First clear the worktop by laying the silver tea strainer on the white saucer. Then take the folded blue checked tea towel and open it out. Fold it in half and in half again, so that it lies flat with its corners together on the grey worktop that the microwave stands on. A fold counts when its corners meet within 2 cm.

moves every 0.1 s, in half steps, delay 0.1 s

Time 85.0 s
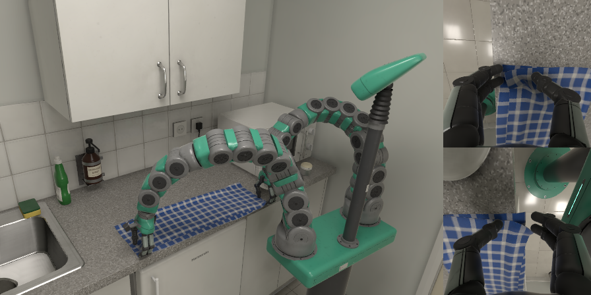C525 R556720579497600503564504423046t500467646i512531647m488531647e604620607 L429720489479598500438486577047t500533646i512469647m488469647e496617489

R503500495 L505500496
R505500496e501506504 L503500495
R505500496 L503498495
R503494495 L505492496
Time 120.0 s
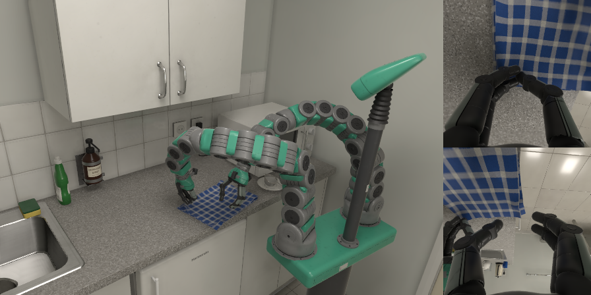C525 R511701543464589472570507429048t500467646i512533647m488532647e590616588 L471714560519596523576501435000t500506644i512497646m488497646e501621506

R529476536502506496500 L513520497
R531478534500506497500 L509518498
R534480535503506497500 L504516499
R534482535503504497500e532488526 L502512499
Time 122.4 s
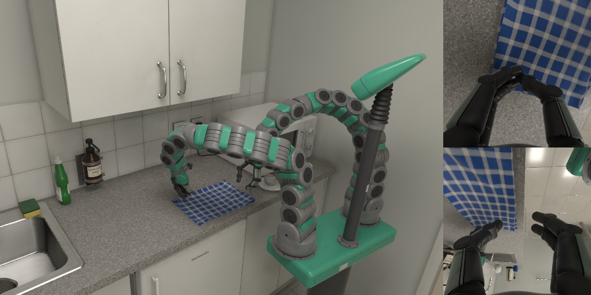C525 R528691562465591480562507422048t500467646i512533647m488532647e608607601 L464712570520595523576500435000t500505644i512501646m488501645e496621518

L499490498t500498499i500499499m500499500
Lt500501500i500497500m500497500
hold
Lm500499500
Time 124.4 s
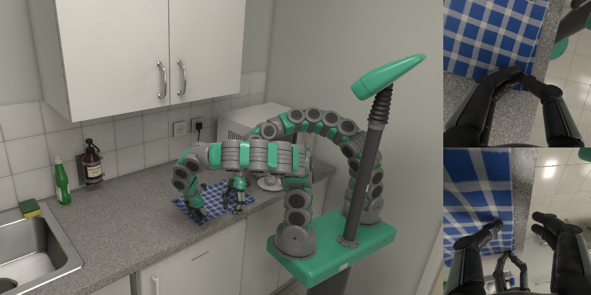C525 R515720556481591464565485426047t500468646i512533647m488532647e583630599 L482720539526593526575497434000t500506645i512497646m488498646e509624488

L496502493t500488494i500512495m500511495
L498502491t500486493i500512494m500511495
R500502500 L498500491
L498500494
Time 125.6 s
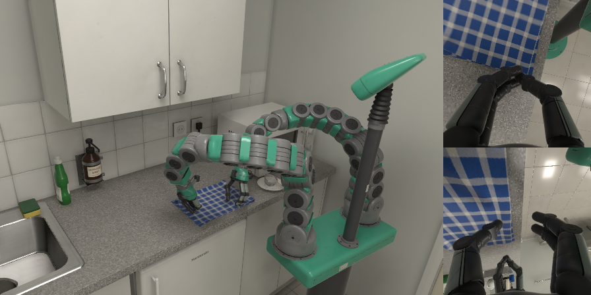C525 R518708557480591465565485425048t500467645i512533647m488532647e587623600 L474707536526593526576497435000t500505644i512500646m488500646e508619490

R509476505 L481478502t500502500i500497500
R504490502 L494492502t500501500i500499500m500499500
R502498499 Lt500499499i500500499
L500500500
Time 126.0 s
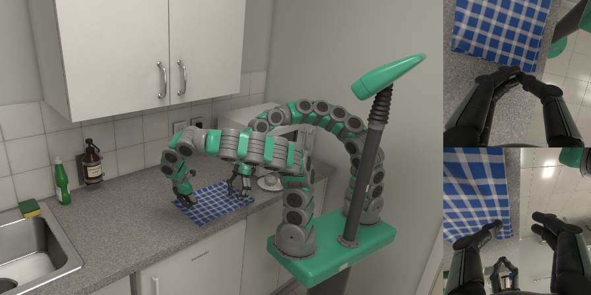C525 R520703558480591465565485426048t500467645i512533647m488532647e591620601 L471703537526593526575497434000t500506644i512497646m488497646e506616493

Rt500499500m500501500 Lm500501500
R503496503t500493500i500506500m500506500 L497496497t500504501i500496501m500496501
R509490508503500500500t500489500i500510500m500511500 L495492494t500517502i500482502m500482502
R520482515506500501500 L489484486t500530502i500469502m500473502
R532470523507500502500i500506500 L482476478t500529501i500470500m500469500
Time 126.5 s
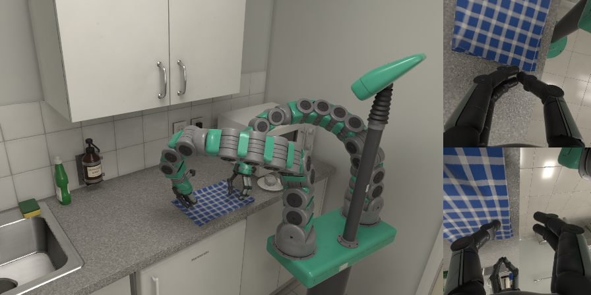C525 R521702559481592465565486425058t500462645i512537647m488537647e592619602 L471703536527593526575497434001t500510645i512492647m488493647e506616493

R541458531510502502500 L477468472500500503500
R550452536511502501500 L475464469t500508499
R555450538513502500500 L472460466500500503500
R554446541513502500500 L470458463
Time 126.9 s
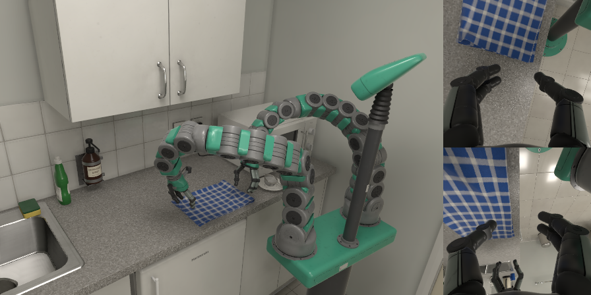C525 R529695565478594472564492424069t500456645i512542647m488543647e602611604 L466696530526593526575498434058t500538646i512464647m488464647e506613492

R553448539513500500500 L472460463498500501500i500499500
R555450538514500499500 L469460466
R553452536514502499500e556468506 L473464470498500501500
R545456533512502498500e549474506 L477466472498500504500
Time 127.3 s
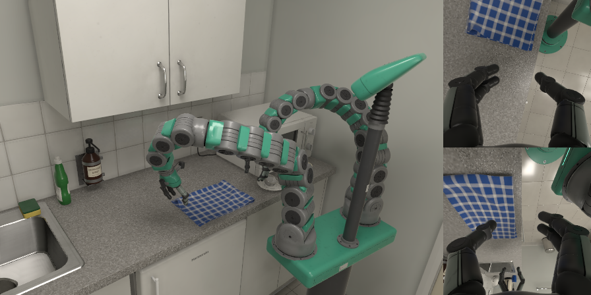C525 R543682575476596483563502423069t500456645i512543647m488543647e619600607 L459685521524593527576499435060t500539645i512462647m488462647e503610494

R533466525507500499500 L481474477
R522476518506500498500 L487484485
R512488511 L494492492
R504496505502500499500
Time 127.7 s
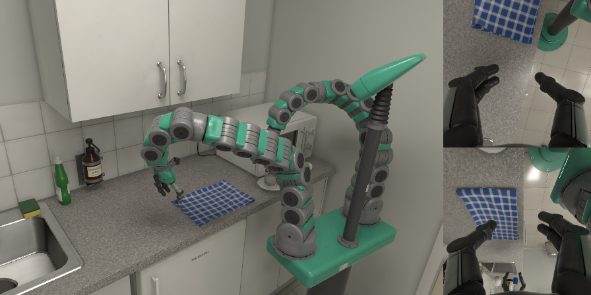C525 R549676580476597489563506423069t500456645i512543647m488543647e625596607 L455680517522594526576500435060t500539645i512462647m488462647e502608496

hold
hold
hold
hold
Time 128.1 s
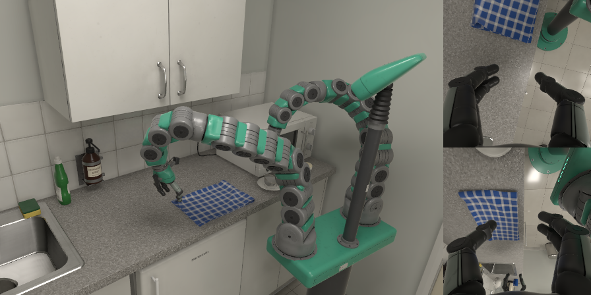C525 R549675580477597489563507423069t500456645i512543647m488543647e625596607 L455680517522594526576500435060t500539645i512462647m488462647e502608496

hold
hold
hold
hold
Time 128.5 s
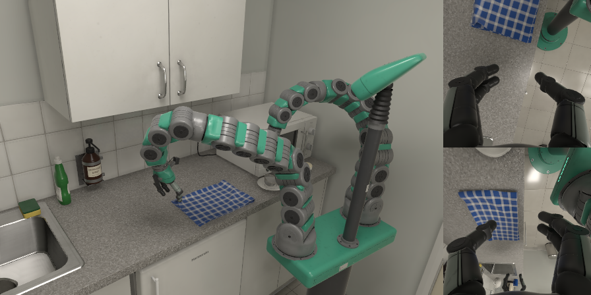C525 R549675580477597489563506423069t500456645i512543647m488543647e625596607 L455680517522594526576500435060t500539645i512462647m488462647e502608496

hold
hold
hold
hold
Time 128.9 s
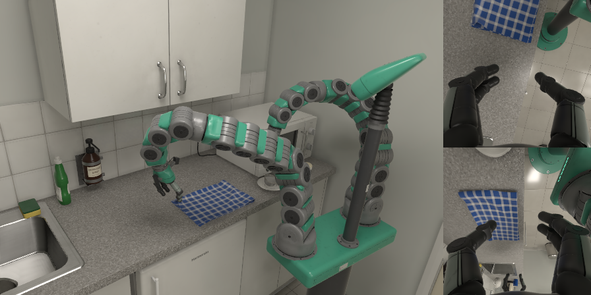C525 R549675580477597489563506423069t500456645i512543647m488543647e625596607 L455680517522594526576500435060t500539645i512462647m488462647e502608496

done
